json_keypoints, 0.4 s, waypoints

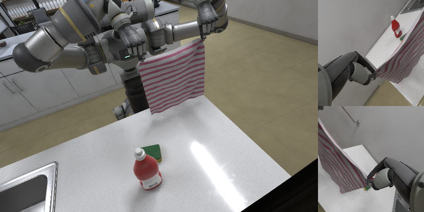R 491 -1 1243, 0 0 -100, 97 26 0, 0, tips 13 33 103, 14 45 104, 6 38 53, -8 36 47, -18 36 43. L 492 261 1243, -1 0 -100, -97 26 1, 0, tips 13 -32 103, 14 -45 103, 6 -38 53, -8 -36 47, -18 -35 43. Camera 1022 -116 1502, -70 19 -68, 39 91 -15
{"right": {"points": [491.4, -1.7, 1362.6, 481.7, -4.0, 1242.6, 501.1, 1.1, 1242.6], "thumb": [12.5, 33.0, 103.3], "index": [13.9, 45.2, 103.8], "middle": [5.7, 38.1, 52.7], "ring": [-8.3, 35.9, 47.4], "little": [-18.4, 35.5, 43.1]}, "left": {"points": [493.1, 260.9, 1363.0, 482.7, 263.8, 1243.1, 502.0, 258.7, 1243.0], "thumb": [12.9, -32.2, 102.6], "index": [14.0, -45.2, 103.0], "middle": [5.7, -37.5, 52.9], "ring": [-8.2, -36.2, 46.8], "little": [-18.3, -34.7, 42.8]}}

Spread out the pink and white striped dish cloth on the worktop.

{"right": {"thumb": [13.3, 41.4, 100.4], "index": [14.9, 38.0, 100.9], "middle": [5.7, 38.1, 52.6], "ring": [-8.4, 36.0, 47.3], "little": [-18.2, 35.6, 43.0]}, "left": {"points": [493.1, 260.9, 1363.1, 482.7, 263.7, 1243.1, 502.0, 258.6, 1243.0], "thumb": [14.1, -37.8, 100.6], "index": [14.8, -40.8, 101.4], "middle": [5.7, -37.5, 52.8], "ring": [-8.3, -36.3, 46.6], "little": [-18.0, -34.8, 42.9]}}
